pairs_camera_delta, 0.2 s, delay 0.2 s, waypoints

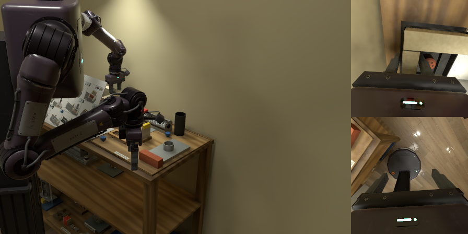R -144 135 1113, -6 91 41, 21 41 -89, 110. L -345 -130 1896, -6 91 40, -61 28 -74, 46. Base. Camera 776, 6 -91 -41

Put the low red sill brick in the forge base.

R: position x=+0 y=+0 z=+0 rotation rx=+0.1 ry=+0.0 rz=+0.0 | L: position x=+0 y=-5 z=-2 rotation rx=+0.1 ry=+0.0 rz=+0.1 grip=-1 | base forward=+0 left=+0 turn_left=+0.0
